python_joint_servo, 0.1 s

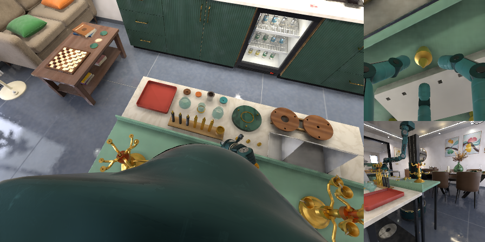R joints 38 3 79 40 -73 99, 384 -149 841, 0 0 -100, -82 -57 0, 46, tips 0 -32 152, 27 15 152, -27 16 152. Torso joints 844. Base. Camera 91 18 1719, 44 13 -89, 28 -96 0
arm.servo_j([0.656, 0.060, 1.385, 0.694, -1.278, 1.727])
arm.gripper.move(0.046)
arm.move_thumb(0.000, -0.032, 0.152)
arm.move_index(0.027, 0.015, 0.152)
arm.move_middle(-0.027, 0.016, 0.152)
torso.move(0.844)
base.move(0.000, 0.000, 0.000)

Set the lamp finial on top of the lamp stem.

arm.servo_j([0.656, 0.063, 1.369, 0.696, -1.269, 1.718])
arm.move_index(0.027, 0.016, 0.152)
arm.move_middle(-0.027, 0.015, 0.152)
